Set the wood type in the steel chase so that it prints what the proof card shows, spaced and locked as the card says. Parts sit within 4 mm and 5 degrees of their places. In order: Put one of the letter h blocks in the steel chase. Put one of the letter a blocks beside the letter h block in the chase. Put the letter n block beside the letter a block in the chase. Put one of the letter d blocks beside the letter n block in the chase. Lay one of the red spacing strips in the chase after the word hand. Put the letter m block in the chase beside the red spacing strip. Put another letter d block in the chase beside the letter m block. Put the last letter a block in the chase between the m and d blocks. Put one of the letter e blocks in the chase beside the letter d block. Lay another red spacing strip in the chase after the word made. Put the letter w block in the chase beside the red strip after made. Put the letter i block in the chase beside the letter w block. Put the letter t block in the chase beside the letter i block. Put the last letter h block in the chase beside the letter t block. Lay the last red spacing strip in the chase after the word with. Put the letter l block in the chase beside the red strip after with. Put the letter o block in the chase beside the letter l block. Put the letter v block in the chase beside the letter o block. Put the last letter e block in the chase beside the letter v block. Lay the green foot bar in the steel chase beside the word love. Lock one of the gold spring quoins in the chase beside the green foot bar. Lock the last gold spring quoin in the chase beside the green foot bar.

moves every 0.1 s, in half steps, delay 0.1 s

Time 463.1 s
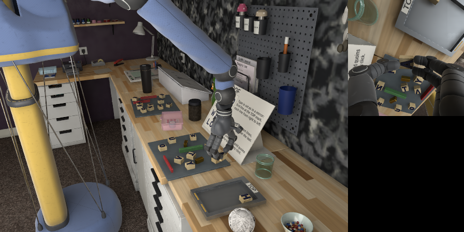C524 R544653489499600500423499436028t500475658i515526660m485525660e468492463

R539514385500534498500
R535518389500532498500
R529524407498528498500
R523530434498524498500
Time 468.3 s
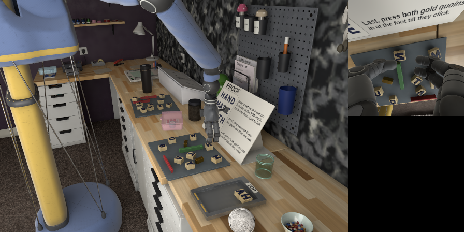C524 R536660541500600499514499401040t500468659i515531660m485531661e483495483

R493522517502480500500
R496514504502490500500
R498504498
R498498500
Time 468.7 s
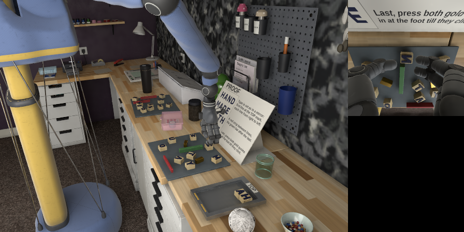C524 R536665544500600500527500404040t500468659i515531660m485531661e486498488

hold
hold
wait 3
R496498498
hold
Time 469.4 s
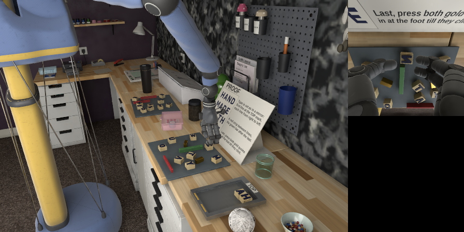C524 R536665544500600500527500404040t500468659i515531660m485531661e486498488

hold
hold
R498510500
R500526498500498500500
R498526498
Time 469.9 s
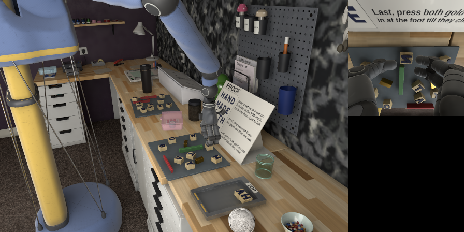C524 R536667544500600500527500404040t500468659i515531660m485531661e487500489

R498518500
R498508502
R498502502
R498498500
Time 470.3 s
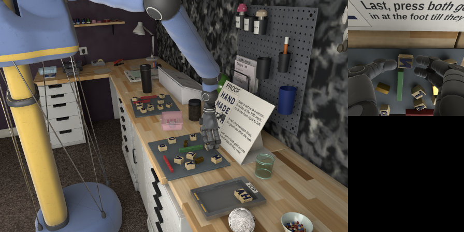C524 R536671544499600500528500404040t500468659i515531660m485531661e487502490

hold
Rt500506500i500496500m500495500
Rt500512500i500488500m500488500
Rt500503499i500498499m500498499
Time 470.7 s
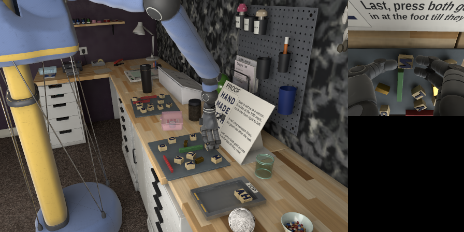C524 R536672544500600500528500404031t500473659i515527660m485527661e487502490

Rt500497500i500498500m500497500
Rt500500498i500498499m500498499
R498498500t500504498i500495498m500494498
Rt500506498i500495498
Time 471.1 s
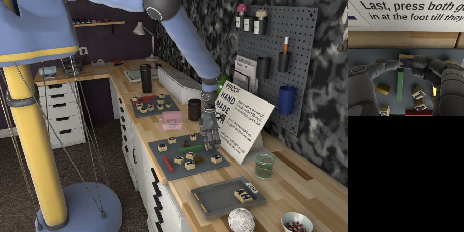C524 R536672544500600500528500404028t500473658i515524660m485524660e487502490

Rt500506498i500494498m500494498
Rt500507497
Rt500508497i500493498m500493498
Rt500509496m500492497
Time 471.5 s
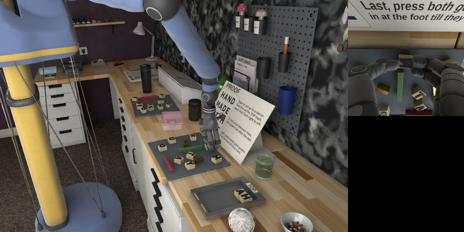C524 R536672544500600500528500404028t500473658i515524660m485523660e487502490

Ri500492497
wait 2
R496480500
R498462498
R502450478
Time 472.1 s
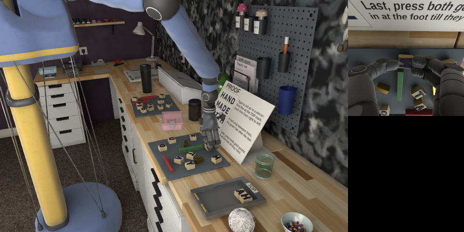C524 R536669543500600500528500404028t500473659i515523660m485523660e486500488

R508448449500502500500
R515458415500514500500e472476454
R520474392500528500500e471486456
R523484382500548500500
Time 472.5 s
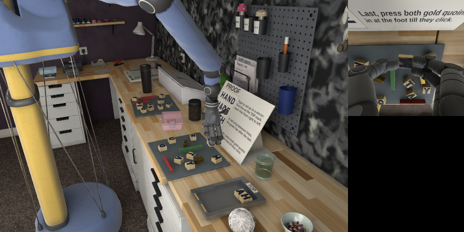C524 R539660529500600500520500402028t500473659i515523660m485523660e480494477

R521490382500566500500
R521490382498572500500
R521490384498572500500
R521490386500572500500
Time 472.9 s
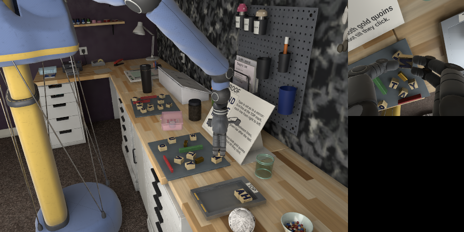C524 R544658503500600500472500404027t500473659i515523660m485523660e472495468

R519492386500572498500
R521494388498572498500e494514494
R520498390498572500500e500518504
R517508410498564498500e509526511
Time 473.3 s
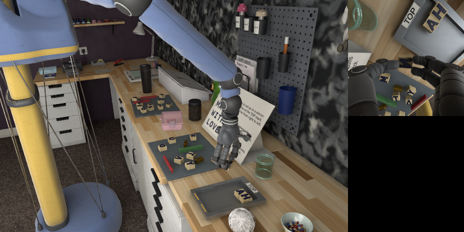C524 R548658480500600500430500429027t500473659i515523660m485523660e468496464

R513520431498554498500
R507524459500538498500
R501522482500524498500
R498512496
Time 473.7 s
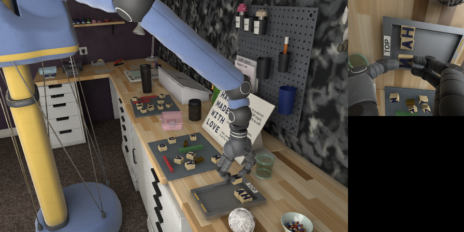C524 R552662465500600501407500464027t500473659i515523660m485523660e469501466

R498504500498502500500
hold
hold
hold
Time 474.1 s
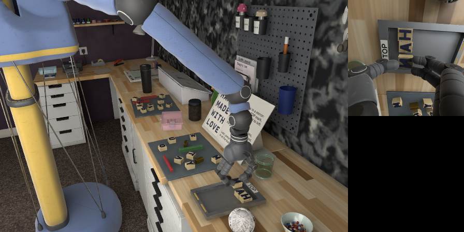C524 R552665464500600500405500468027t500473659i515523660m485523660e470502467

hold
hold
R496494502
R496494504
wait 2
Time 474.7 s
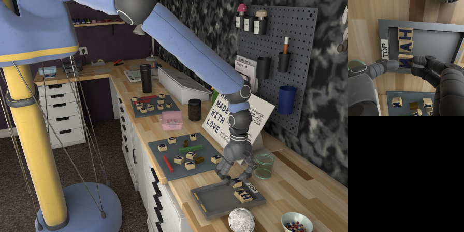C524 R552664464500600500405500468027t500473659i515523660m485523660e470502467

R498496500
hold
R498502500
R496514500
R498520500
R498520498
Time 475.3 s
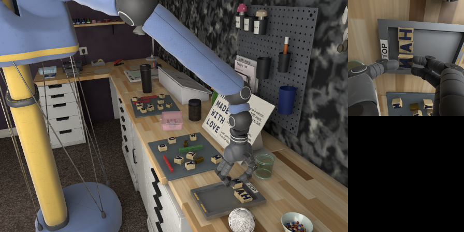C524 R552666464500600500405500468027t500473659i515523660m485523660e470504468

R500514496
R500508494
R500502494t500505498i500497499m500496499
R498498496t500500501i500499500m500499500
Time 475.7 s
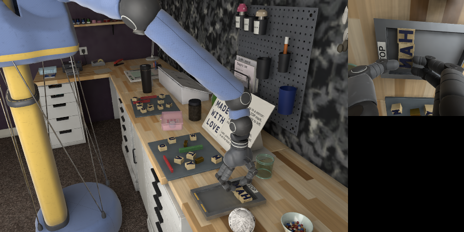C524 R553671463500600500405500468027t500473659i515523660m485523660e472507470

Rt500498500i500502500m500502500
Rt500497500i500503500m500503500
Rt500496500i500505500m500506500
R496494502t500498500i500504500
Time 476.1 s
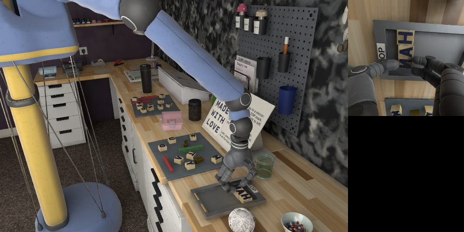C524 R553671462500600500405500468030t500471659i515524660m485524660e472507471

hold
hold
hold
Rt500501500
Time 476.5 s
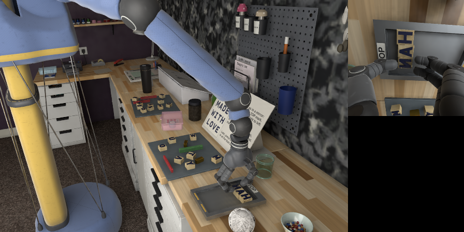C524 R553671463500600500405500468036t500469659i515528660m485529661e471507470

hold
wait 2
R498480502
R496462506
R488450525
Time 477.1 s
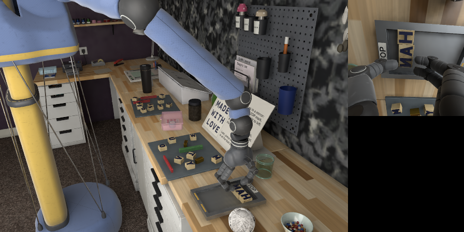C524 R553667463500600500405500468036t500470659i515528660m485529661e470504468

R478446550t500497500i500503500m500502500
R464458579500498500500
R456472604500496500500
R453482618500492502500e504490504
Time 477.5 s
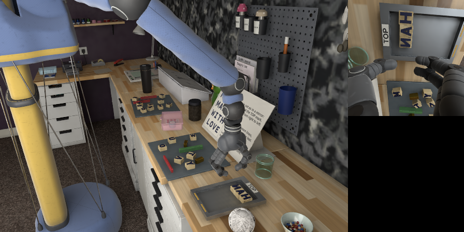C524 R546658479501600499406501466040t500468659i515531660m485531661e466497462

R451488616500488502500e513494511
R451490618502486502500
R451492618502488502500
R453492616500488500500
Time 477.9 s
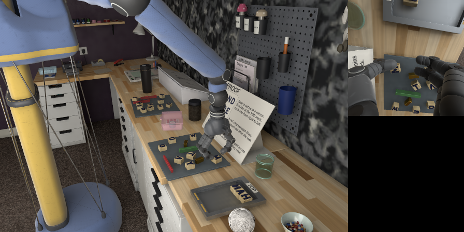C524 R536657505500600500409500458041t500467659i515531660m485531661e467496463

R453492614500488500500
R451492614502488502500e529508532
R451490616502488502500e533508538
R453488616500488502500e533510540
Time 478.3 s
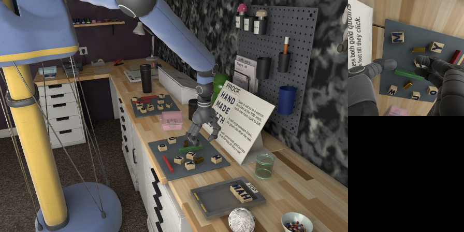C524 R527656528501600500413500451041t500467659i515531660m485531661e470497467

R453490616500486502500e536516545
R455490616500486500500e536516547
R453490618502488500500e538516553
R453490616500488502500e541518561
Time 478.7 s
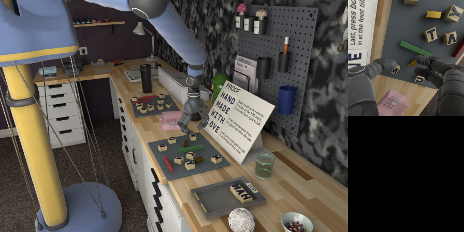C524 R516654557501600500419500441041t500467659i515531660m485531661e480500479

R453492616500488502500e543518569
R451492618500488500500
R449490618500488500500
R451492620500488500500
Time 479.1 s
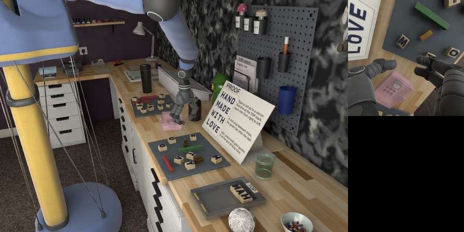C524 R507653579500600500424500435041t500467659i515531660m485531661e487503491

R457494622500486500500e541522593
R459496620500486500500e540518599
R461496619500488500500e534522600
R467496619500488500500e530520604
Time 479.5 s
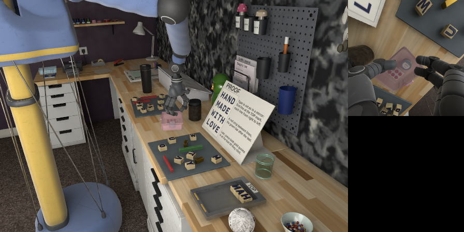C524 R498652606500600500431500428041t500467659i515531660m485531661e497508512

R469496619500488500500e526518608
R469498619500488500500e520522609
R467500621500488500500e517520611
R471504623500488500500e511520615
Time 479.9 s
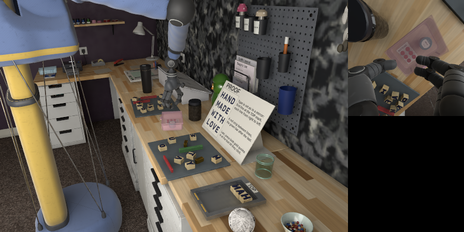C524 R491652635500600499439500421041t500467659i515531660m485531661e503513543

R476506626502486500500e503524618
R480508626502486500500e497524619
R481510622500488500500e493520617
R481512620500488500500e487520617
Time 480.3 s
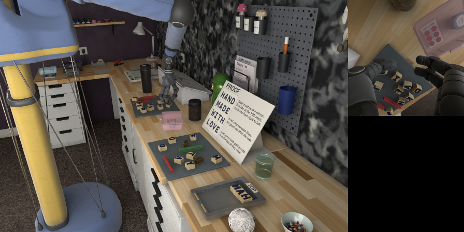C524 R487655663499600500447499415041t500467659i515531660m485531661e503518570

R485516618502488498500e481520612
R488522597502490498500
R488530573502490498500
R493530539502494498500
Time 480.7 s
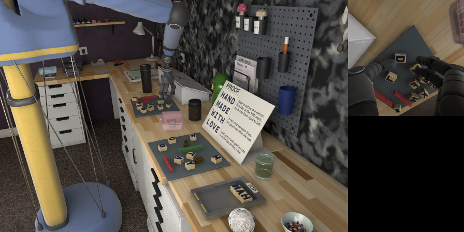C524 R484661685499600500455499411041t500467659i515531660m485531661e499522591

R497526514502496498500
R498516502
R496506500
R498500500500500500500
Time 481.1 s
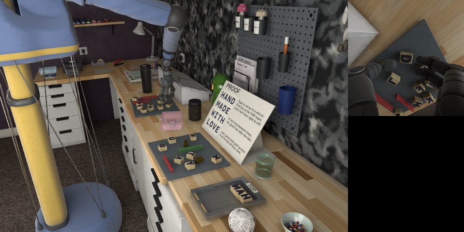C524 R484665687500600500456500410041t500467659i515531660m485531661e497525594

hold
hold
hold
hold
hold
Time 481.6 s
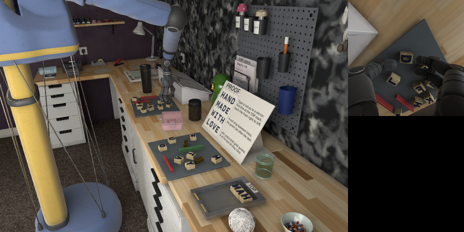C524 R484665687500600500456500410041t500467659i515531660m485531661e497525594

R496498498
hold
hold
hold
R500512500500502500500
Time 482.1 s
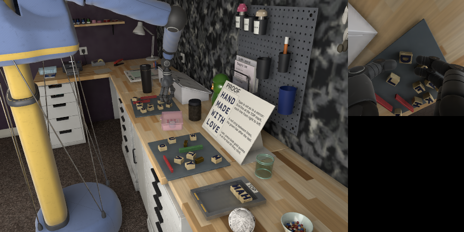C524 R484665687500600500456500410041t500467659i515531660m485531661e497525594

R502526498500504500500
R502526498
R500518500
R496512500
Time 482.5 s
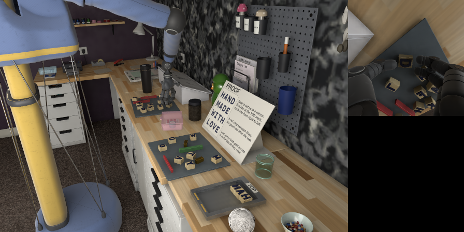C524 R485671686500600500455500411041t500467659i515531660m485531661e496528594

R496506500
hold
hold
Rt500506500i500496500m500495500
Rt500513500i500488500m500488500
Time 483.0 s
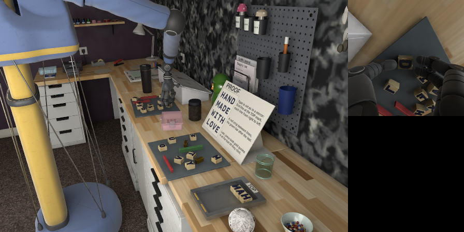C524 R485672686500600500455500411039t500468659i515531660m485530661e496529594

Rt500509500i500491500m500492500
Rt500502499i500499499m500499499
Rt500501497i500500498m500500498
Rt500503497i500499498m500498498
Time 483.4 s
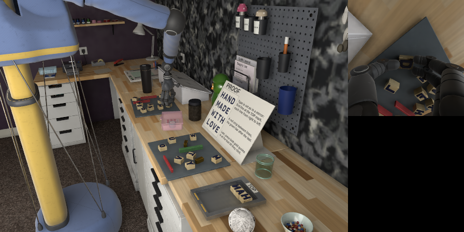C524 R485672686500600500455500411028t500474659i515526660m485525660e496529594

hold
Ri500498500
Rt500503499
Rt500504498i500497499m500497499
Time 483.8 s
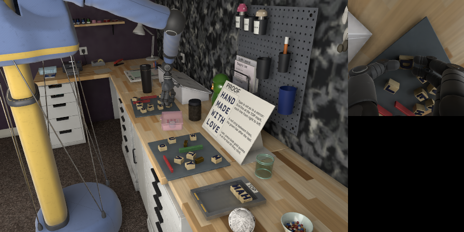C524 R485672686500600500455500411028t500474658i515525660m485525660e496529594

Rm500496499
Rt500505498i500496499
R496496500
Rt500506497m500495498
Rt500507497i500495498
hold
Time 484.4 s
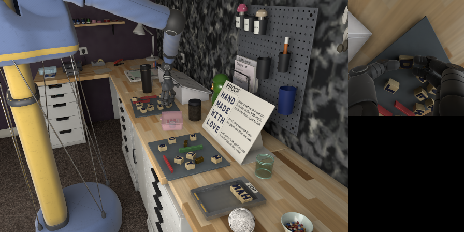C524 R484672686500600500455500411028t500474659i515525660m485525660e496529594

Rt500508497i500494498m500493498
hold
R498494500t500509496i500493497
R498478500
R500460498
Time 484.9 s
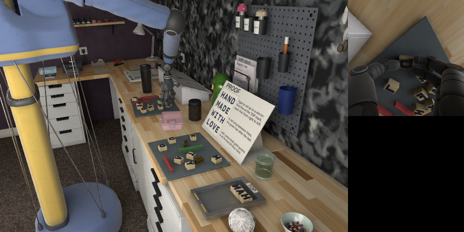C524 R484671686500600500455500411028t500475659i515525660m485525660e496529594

R500446478
R502438452
R508442419500502500500
R508452391500506500500e526464398
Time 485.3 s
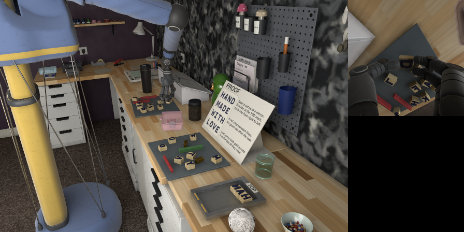C524 R485661681500600500455500411028t500475659i515525660m485525660e500522587

R510458377498510500500e521466384
R512462377498512502500e515466378
R514466377498512502500
R517470378498512502500
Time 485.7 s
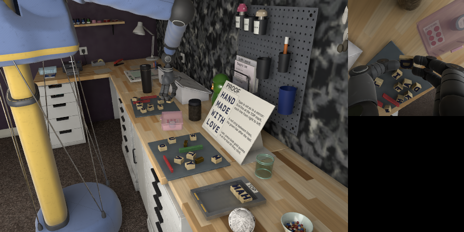C524 R488650652500600501448501415028t500475659i515525660m485525661e505512554

R518474376498514500500
R520476374498514500500
R524482374498512502500e478474375
R528488375500512502500e473472382
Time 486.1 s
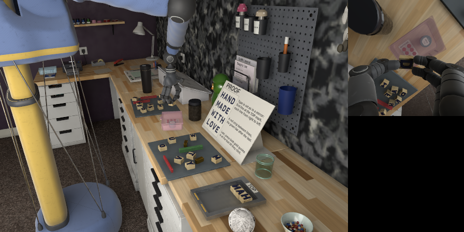C524 R493645624500600500440500420028t500475659i515525660m485525661e501507526

R531492377500514500500
R531496377498512500500
R537502379498512500500
R543506380498514500500e456482403
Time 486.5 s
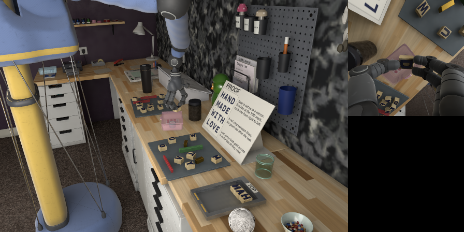C524 R500644596500600500432500426028t500475659i515525660m485525661e493502501

R547506378500514500500e455480411
R547506380500512500500e453482415
R547506380500512498500e452488424
R547508380500514498500e455488433
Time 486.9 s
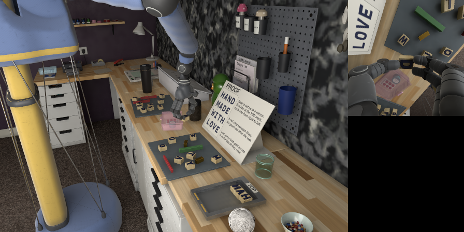C524 R511646569500600500425500434028t500475659i515525660m485525661e482498482

R547508382498514500500
R547508384498512500500
R547510384500512498500
R545512382500514498500
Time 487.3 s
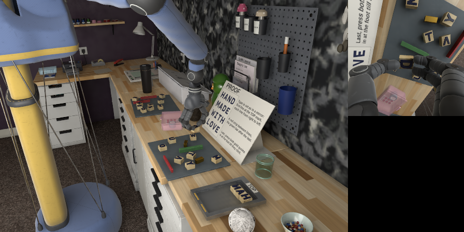C524 R522649542499600500419499442028t500475659i515525660m485525661e473496470

R545508382500514498500e473492468
R545506384500512498500e478492476
R545506380498512498500e482498481
R545508378498514498500
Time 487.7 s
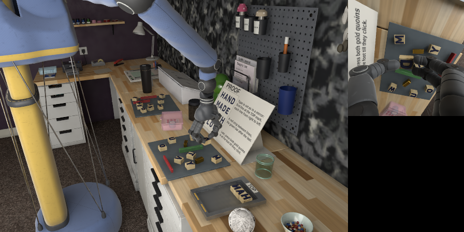C524 R532652516500600500413500450028t500475659i515525660m485525661e468494463

R545506380500514498500
R545506382500512498500
R545510384498512498500
R541516386498514498500
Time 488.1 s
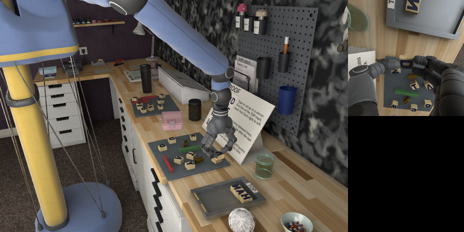C524 R542654493500600501409500458027t500475659i515525660m485525661e465495461

R531530411500512498500e522526526
R519542438498510498500
R510538469498506498500m500492496
R499530492498504498500
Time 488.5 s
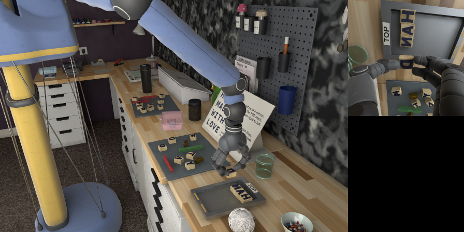C524 R550663471499600500406499467028t500475659i515525660m485525661e469501466

R498514500
R496504502
R496498502
hold
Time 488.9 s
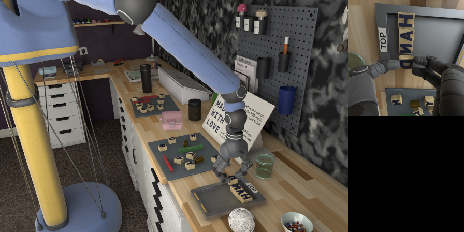C524 R550666471500600500405500468028t500475659i515525660m485525660e469502467

hold
hold
hold
R498494502
hold
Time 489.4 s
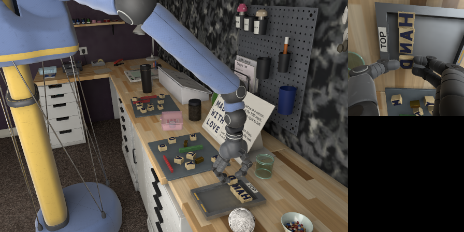C524 R550666471500600499405500468028t500475659i515525660m485525660e469502467

hold
R496496502
hold
hold
R500500498
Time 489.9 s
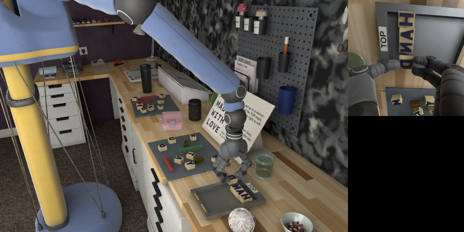C524 R550666471500600499405500468028t500475659i515525660m485525660e469502467

R500502494
R499502492
R499502492
R498506496
